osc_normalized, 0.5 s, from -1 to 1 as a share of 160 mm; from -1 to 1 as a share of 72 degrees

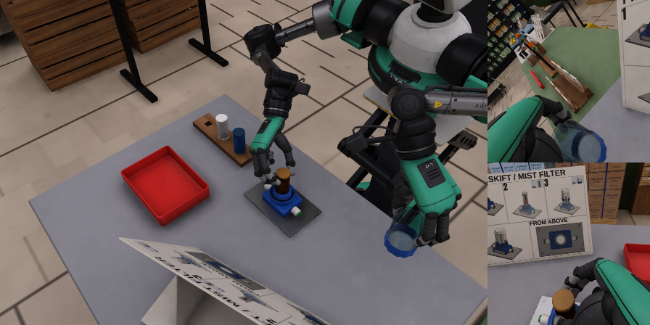R 519 17 105, 0 64 -77, 100 0 0, 31, tips 15 23 124, 24 68 126, 6 68 125, -10 40 66, -21 39 60. L 470 310 213, 0 0 -100, -17 -99 0, 47, tips 15 -13 124, 24 -75 125, 6 -74 125, -10 -43 56, -22 -42 50. Base. Camera 904 468 809, -36 -57 -74, -82 57 -5

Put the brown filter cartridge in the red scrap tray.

[0.000, 0.000, 0.000, 0.000, 0.000, 0.000, 0.78, 0.023, 0.234, -0.104, -0.017, -0.110, -0.041, -0.005, -0.106, -0.053, 0.000, -0.002, -0.018, -0.002, -0.001, -0.011, 0.000, 0.000, 0.000, 0.000, 0.000, 0.000, 0.32, 0.000, 0.000, 0.000, 0.000, 0.000, 0.000, 0.000, 0.000, 0.000, 0.000, 0.000, 0.000, 0.000, 0.000, 0.000, 0.000, 0.000, 0.000]
